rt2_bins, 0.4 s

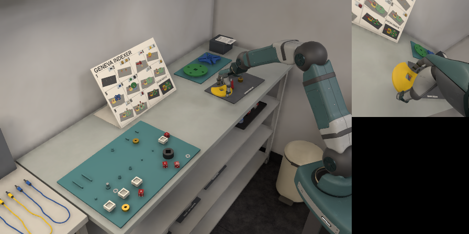R 170 -646 110, 5 1 -100, 8 -100 0, 49, tips 16 4 124, 15 93 126, 6 45 63. Base. Camera 796 568 960, -24 -76 -60, -95 31 -1

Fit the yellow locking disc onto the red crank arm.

0 114 112 128 128 128 121 165 126 129 129 128 128 128 128 128 128 128 128 128
